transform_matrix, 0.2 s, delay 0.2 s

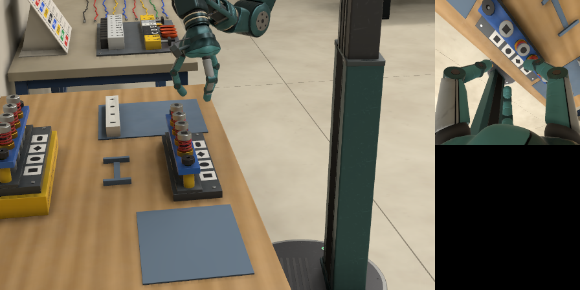R 336 393 1067, 0 1 -100, 43 -90 0, 65, tips 0 -41 152, 35 20 153, -35 20 153. Base. Camera 270 2016 1627, 1 -92 -40, -100 -1 -1
matrix: 0.904 0.427 0.005 0.336 0.426 -0.904 0.007 0.393 0.007 -0.004 -1.000 1.067; gripper: 0.065; thumb: 0.000 -0.041 0.152; index: 0.035 0.020 0.153; middle: -0.035 0.020 0.153
base: 0.000 0.000 0.000

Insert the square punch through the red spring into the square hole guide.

matrix: 0.929 0.371 0.000 0.320 0.371 -0.929 0.000 0.368 0.000 0.000 -1.000 1.078; thumb: 0.000 -0.040 0.152
